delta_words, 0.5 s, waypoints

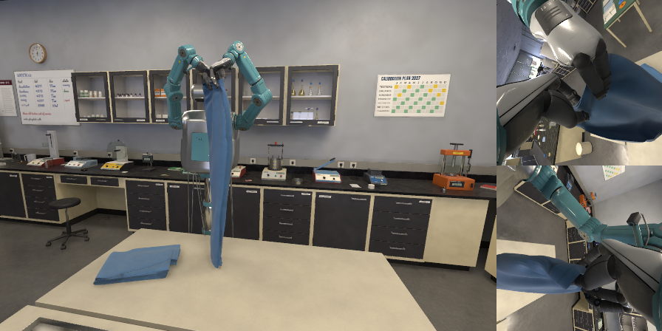R -183 -178 1238, 24 88 -42, 89 -3 45, 2, tips 15 36 125, 22 52 126, 5 54 128. L -150 -184 1187, 10 96 -28, 90 4 44, 2, tips 14 -33 124, 23 -49 125, 8 -51 127. Base. Camera 778, 0 18 98, 100 -1 0

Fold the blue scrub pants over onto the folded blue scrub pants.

R left 11 down 4 near 2 tipaway 0 close 2t504533485i497479490m500486492 L left 8 down 8 near 3 tipaway 0 close 2t505471488i496520490m497512493 B500500500
